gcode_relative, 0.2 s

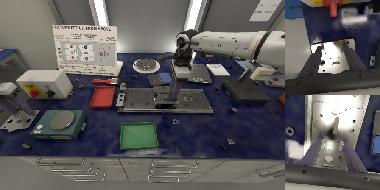R 581 -160 64, 0 0 -100, 100 -1 0, 57. L 485 572 25, 0 0 -100, 4 -100 0, 58. Base. Head 0 46. Camera 151 -1 484, 70 0 -72, 0 -100 0

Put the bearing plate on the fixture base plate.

T1 G91 G1 X0.6 Y-0.3 Z-4.6 A0.0 B0.0 C0.0 S46.9
T2 G91 G1 X0.0 Y0.0 Z0.0 A0.0 B0.0 C0.0 S47.6
